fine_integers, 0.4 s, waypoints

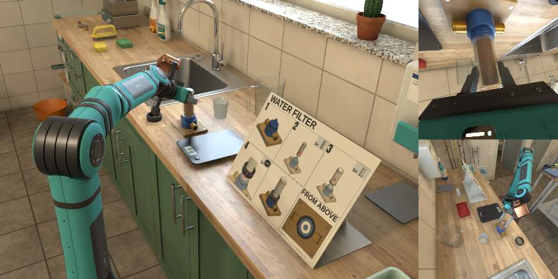R 610 470 118, 77 28 -58, -34 94 0, 42. Base. Camera -93 -766 771, 47 73 -50, 84 -54 0
61026,47006,11850,-3817,21581,1990,4212,0,0,0

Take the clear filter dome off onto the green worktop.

61000,47074,12578,-3813,21572,1998,3228,-1,-3,0
